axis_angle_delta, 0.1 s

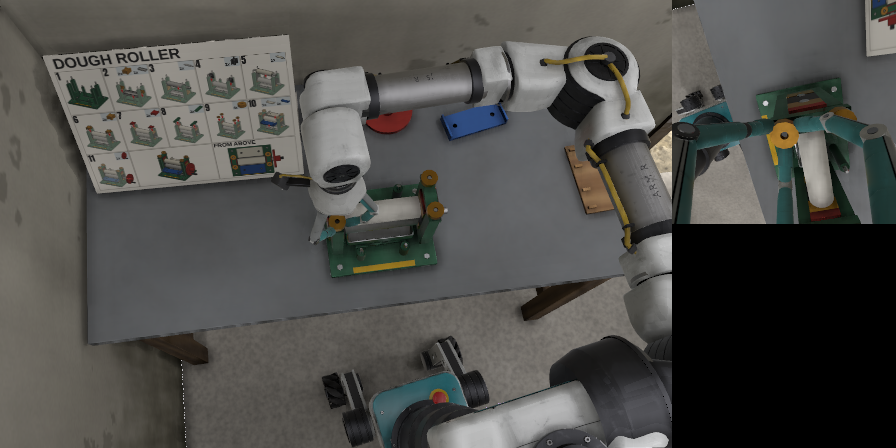R 414 109 176, 0 -1 -100, 62 -78 0, 22, tips 0 -18 196, 16 8 197, -14 10 198. Base. Camera 93 207 1179, 30 -9 -95, -29 -96 0

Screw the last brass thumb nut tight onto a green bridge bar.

position: 0.0 0.1 0.2; rotation: 0.00 -0.01 -1.00 38.0; gripper: 3.4; thumb: 0.0 2.8 -1.2; index: -4.2 -2.2 -2.2; middle: 4.0 -2.4 -2.3
